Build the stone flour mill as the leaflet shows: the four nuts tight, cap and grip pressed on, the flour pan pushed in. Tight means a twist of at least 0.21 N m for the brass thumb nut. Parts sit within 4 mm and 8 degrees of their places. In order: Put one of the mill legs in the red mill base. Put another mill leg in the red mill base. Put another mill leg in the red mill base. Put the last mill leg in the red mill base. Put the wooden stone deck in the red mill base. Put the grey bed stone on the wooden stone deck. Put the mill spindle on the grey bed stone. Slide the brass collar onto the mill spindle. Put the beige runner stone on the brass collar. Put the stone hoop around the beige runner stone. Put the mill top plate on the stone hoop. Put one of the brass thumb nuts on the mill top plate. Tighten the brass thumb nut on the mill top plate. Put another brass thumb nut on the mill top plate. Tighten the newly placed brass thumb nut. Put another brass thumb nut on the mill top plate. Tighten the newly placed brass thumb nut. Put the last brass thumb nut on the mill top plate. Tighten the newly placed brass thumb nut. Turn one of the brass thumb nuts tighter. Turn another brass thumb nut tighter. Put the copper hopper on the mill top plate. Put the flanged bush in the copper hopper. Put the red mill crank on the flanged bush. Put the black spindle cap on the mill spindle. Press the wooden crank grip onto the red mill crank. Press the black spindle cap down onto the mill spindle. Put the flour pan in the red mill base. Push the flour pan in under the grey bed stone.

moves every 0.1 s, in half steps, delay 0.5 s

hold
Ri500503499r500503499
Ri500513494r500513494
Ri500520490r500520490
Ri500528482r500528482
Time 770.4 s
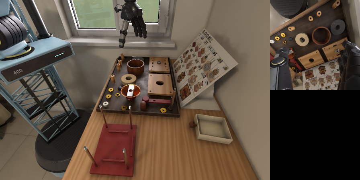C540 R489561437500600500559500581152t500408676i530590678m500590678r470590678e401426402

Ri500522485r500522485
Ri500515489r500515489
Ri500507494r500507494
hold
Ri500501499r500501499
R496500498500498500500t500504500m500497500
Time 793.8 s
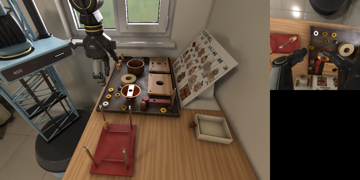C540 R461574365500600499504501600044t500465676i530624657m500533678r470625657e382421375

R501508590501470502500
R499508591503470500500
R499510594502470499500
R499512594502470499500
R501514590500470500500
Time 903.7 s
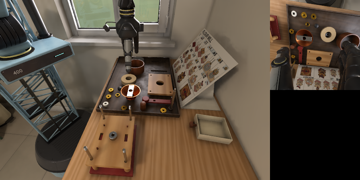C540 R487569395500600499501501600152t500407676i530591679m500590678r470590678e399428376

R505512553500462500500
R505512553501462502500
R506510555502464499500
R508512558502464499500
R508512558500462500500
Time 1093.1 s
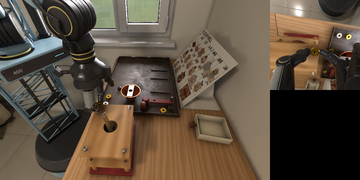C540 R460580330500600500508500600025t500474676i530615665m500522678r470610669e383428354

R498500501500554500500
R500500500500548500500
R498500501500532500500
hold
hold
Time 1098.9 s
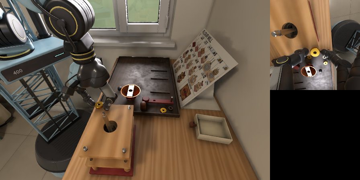C540 R460580329500600500407500535037t500469676i530625657m500529678r470625657e375433340

Rt500504498i500497503m500493497r500496504
Rt500507497i500493506m500488495r500493506
Ri500493506r500493506
Rt500508497i500492506r500492506
Rt500508498i500492506r500492506
Ri500492506r500492506
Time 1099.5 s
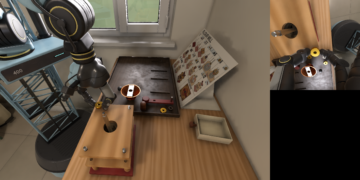C540 R460580329500600500407500536026t500475676i530625657m500524679r470625657e375433340

Ri500492505r500492505
Ri500492505r500492505
Ri500493504r500493505
Ri500492504r500492504
Rr500495503
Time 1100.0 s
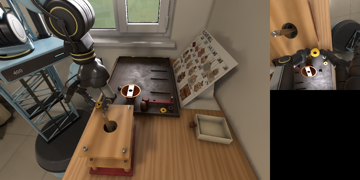C540 R460580329500600500407500536024t500475675i530615665m500523678r470615665e375433340

Ri500494503r500500499
R500500500500502500500i500494503r500498501
R500500500500516500500
R500500500500532500500r500495502
R500500500498548501500
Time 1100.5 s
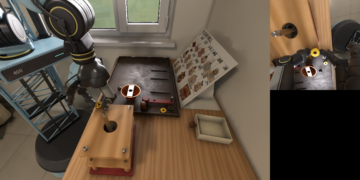C540 R460580329500600500407500536024t500475676i530604672m500523678r470604673e375433340

R500500500498556501500
R500500500500558500500r500497501
R500500500500558500500
R500500500500558500500
R500500500500558500500
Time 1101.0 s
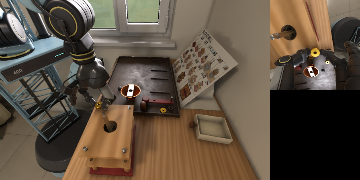C540 R460580329500600500411500546024t500476676i530596676m500523678r470599675e376433341

R500500500500558500500
R500500500500558500500
R500500500498558501500
R500500500498558501500
R500500500500558500500
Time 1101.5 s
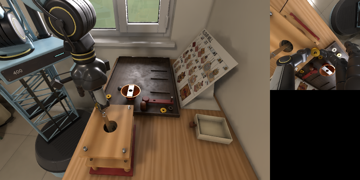C540 R460580329500600500445500583024t500476676i530595676m500523678r470595676e379431347

R500500500500558500500
R500500500500558500500
R500500500500558500500
R500500500500560500500
R500500500500558500500
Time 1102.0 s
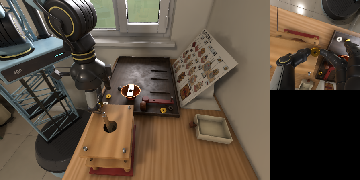C540 R460580329499600499494501600024t500476676i530595676m500523678r470594676e382429353

R500498500500558500500
R500500500500558500500
R500500500500554500500
R500500500500546500500
R500500500500528500500
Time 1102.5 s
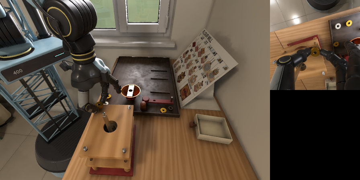C540 R460580329499600500546500589024t500476676i530595676m500523678r470594676e385428357

hold
hold
Rt500506498m500491498
Rt500502499m500496499
Rt500499500m500501500
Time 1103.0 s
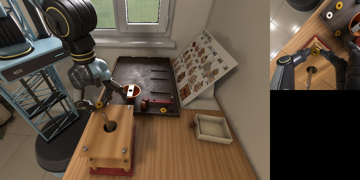C540 R460580330499600500582500557024t500476676i530595676m500523678r470594676e388427362

hold
Rt500499500m500501500
Rt500499500m500501500
Rt500497500m500503500
Rt500495500m500504500
Rt500496500m500503500
Ri500514492r500514493
R500498500500498500500i500519489r500520489
R500498500500482500500i500523485r500522487
R500500500500460500500i500517488r500516489
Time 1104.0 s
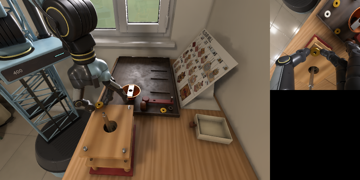C540 R460580330499600500585500553030t500473676i530595676m500526678r470594676e388427362

R499500498500434500500i500511491r500511491
R499500498500414500500i500507495r500507494
R498500501500404500500
R498500501500404500500r500503498
R500498500502402499500
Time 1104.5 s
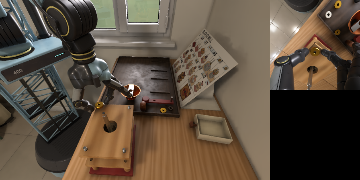C540 R460580330499600500580500560036t500469676i530615664m500528678r470615665e388427362

R500498500502400499500
R500500500502398499500
R501502502500398500500
R502502499500398500500r500502498
R500500500500398500500
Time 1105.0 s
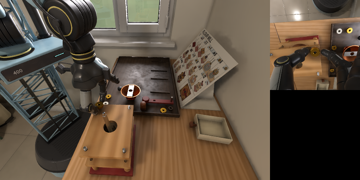C540 R460580330499600500514500599036t500469676i530625657m500528678r470625657e384428355

R500500500502412499500
R501500502502434499500
R501502502500462500500
R500500500500484500500
hold
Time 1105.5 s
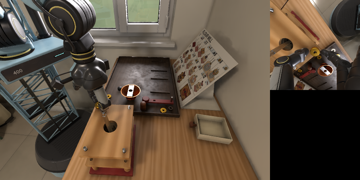C540 R460580329500600500429500571036t500469676i530624657m500528678r470623659e378431346

hold
Rt500501500r500502498
Rt500505500m500496500
Rm500495500
Rt500505500
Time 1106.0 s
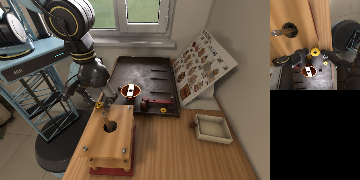C540 R460580329500600500406500535036t500469676i530624657m500528678r470623659e375434340

Rt500505500m500495500
Rt500501500m500495500
Rt500503499m500496499r500502498
Rt500505498i500497503m500492497r500499500
Rt500508497i500493506m500489496r500495504
Ri500493506m500489496r500493506
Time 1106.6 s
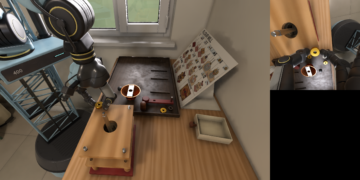C540 R460580329500600501407500536028t500473676i530624657m500525678r470622659e375434339

Rt500509497i500492506m500488496r500494505
Ri500492506r500495503
Ri500492506r500495503
Ri500492505
Ri500492505r500501499
hold
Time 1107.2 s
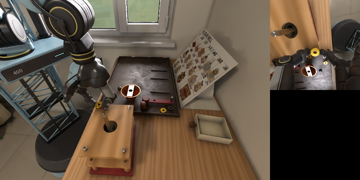C540 R460580329500600501407500536024t500475676i530618663m500523678r470614666e375434339

Ri500493504
hold
R500500500500512500500
R500500500500530500500i500496502
R500500500500546500500
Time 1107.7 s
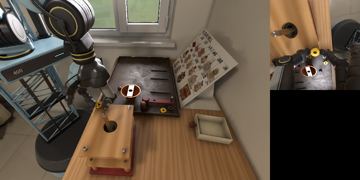C540 R460580329500600501407500536024t500475676i530606671m500523678r470603674e375434339

R500498500500554500500
R500500500500558500500
R500500500500558500500t500508498i500498501
R500498500498558501500
R500500500498558501500
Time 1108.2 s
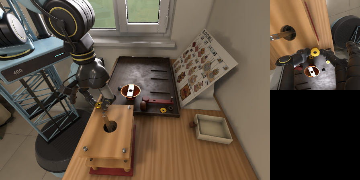C540 R460580329500600501412500548024t500475676i530599675m500523678r470602674e375433340

R500500500500558500500
R498500501500558500500
R498500501500558500500
R501500502500558500500
R500500500500558500500
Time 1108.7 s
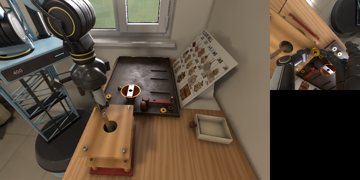C540 R460580329500600500448500585024t500475676i530597676m500523678r470602674e379431346

R500500500501558502500
R500500500501558502500
R500500500500558500500
R498500501498558501500
R498500501498558501500
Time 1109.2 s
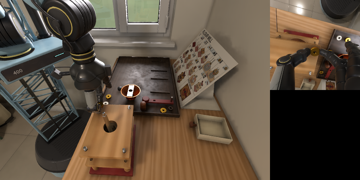C540 R460580329500600500498500600024t500475676i530597676m500523678r470602674e382429352

R500500500500558500500
R498500501500558500500
R500500500500554500500
R501500502500548500500
R500500500500532500500
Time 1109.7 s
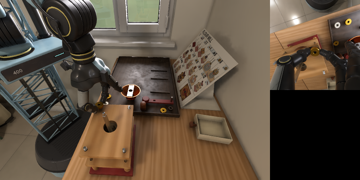C540 R460580330500600500548500588024t500475676i530597676m500523678r470602674e385428357

R500500500500514500500
hold
hold
Rt500505498m500492497r500504498
Rt500501500m500498500r500501499
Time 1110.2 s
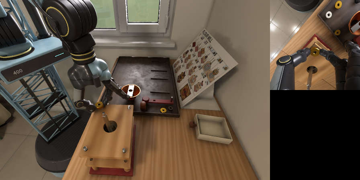C540 R460580330500600500583500556024t500475676i530597676m500522678r470602674e387427361

Rt500499500m500501500r500501500
Rr500499501
Rt500499500m500501500r500496503
Rt500499500m500501500
Rt500496500i500505497m500504500r500504498
Rt500494500i500514492m500505500r500514491
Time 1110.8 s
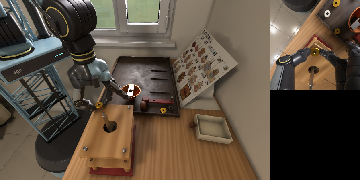C540 R460580330500600500585500553025t500475676i530597676m500523678r470604673e388427362

Rt500496500i500517490m500504500r500513492
Ri500516490r500516489
R500498500500494500500t500500499i500514490r500509493
R500498500500476500500i500511491
R500500500500452500500r500505496
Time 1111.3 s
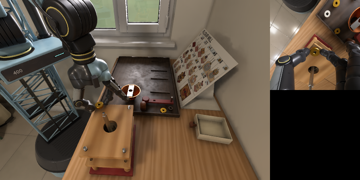C540 R460580330500600500585500553031t500472676i530599675m500526678r470601675e388427362

R499502498500426500500i500504496r500506495
R499502498500408500500r500505496
R498500501500398500500r500505496
R498498501500396500500i500501499r500505496
R499498498500398500500r500505496
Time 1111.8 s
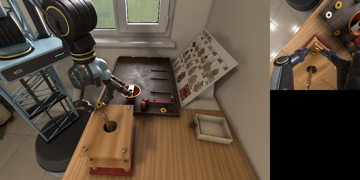C540 R460580330500600500578500563037t500469676i530621660m500529678r470615665e387427361

R500500497502398499500
R502502499502398499500r500502498
R500500500500398500500r500502498
R498498501500398500500
R498500501500404500500r500503497
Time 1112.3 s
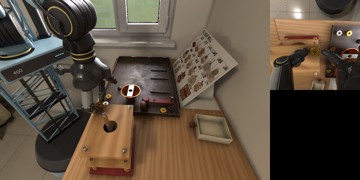C540 R460580330500600500504500600037t500469676i530624657m500529678r470622660e383428355

R500500500500422500500
R500500500500446500500
R501500502500474500500
R500500500
hold
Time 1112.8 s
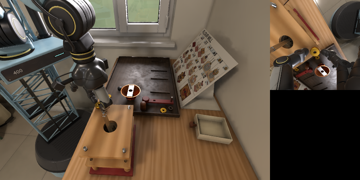C540 R460580329500600500423500564037t500469676i530624657m500529678r470622659e377431345

hold
Rt500502500m500497500r500503497
Rt500504500m500495500
Rm500495500
Rt500504500m500495500r500503497
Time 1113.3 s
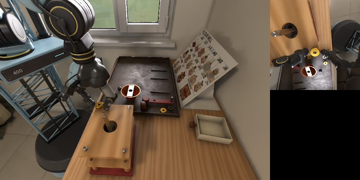C540 R460580329500600500407500536037t500469676i530624657m500529678r470622659e375434340

Rt500504500m500495500
Rt500504501m500499500
Rt500501500m500497499
Rt500503499i500497503m500493497r500502498
Rt500506498i500493506m500488496r500498502
Rt500507498m500487496r500494505
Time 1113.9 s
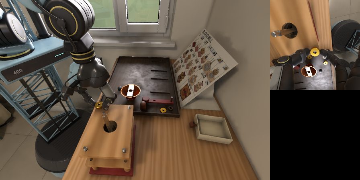C540 R460580329500600500407500536027t500473676i530624657m500524679r470621660e375433340

Rt500507497i500492506m500487496r500492506
Ri500492506r500492506
Ri500492506r500493505
Rt500507498i500492505r500494504
Ri500492505
R500500500500504500500i500492505r500496502
R500500500500520500500i500492505r500497502
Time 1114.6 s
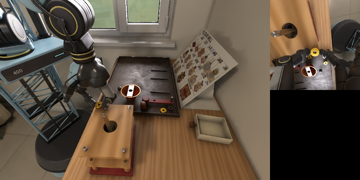C540 R460580329500600500407500536025t500474676i530617663m500522678r470616665e375433340

R500500500500538500500i500492504r500496502
R500498500500550500500r500496502
R500498500500556500500
R500500500500558500500i500496502r500497501
R500500500500558500500r500496502
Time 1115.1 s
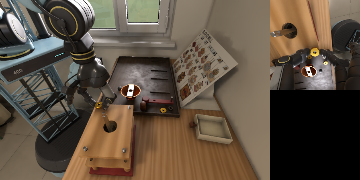C540 R460580329500600500407500537024t500474675i530606671m500522678r470607671e375433340

R500498500500558500500
R500498500500560500500r500496502
R500500500500560500500
R500500500499558498500
R499500498497558500500
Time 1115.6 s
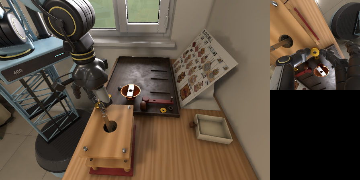C540 R460580329500600500431500572024t500474675i530597675m500522678r470601674e378431345

R500498500498558501500r500498500
R500500500500558500500
R499500498500558500500
R499498498500558500500
R500500500500558500500
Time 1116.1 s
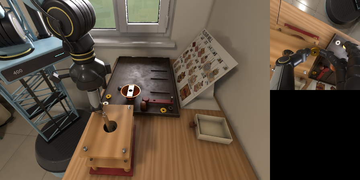C540 R460580330500600500477500597024t500474675i530594677m500522678r470597676e381429351

R500500500500558500500
R500498500500558500500
R500500500500558500500
R499500498500556500500
R499500498498550501500
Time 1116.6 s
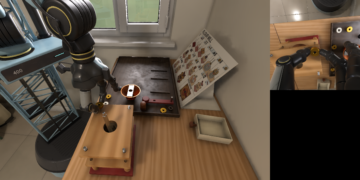C540 R460580330500600500529500596024t500475675i530594677m500522678r470594676e384428356

R500498500498540501500
R500498500500522500500
R499500498500508500500
hold
hold
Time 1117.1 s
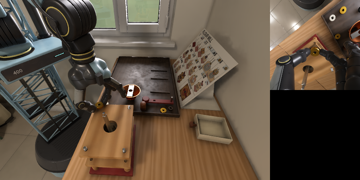C540 R460580330500600500573500568024t500475675i530594677m500522678r470594676e386427360

Rt500505499m500492498
Rt500501500m500498500
Rt500499500m500501500
hold
R500500500t500499500
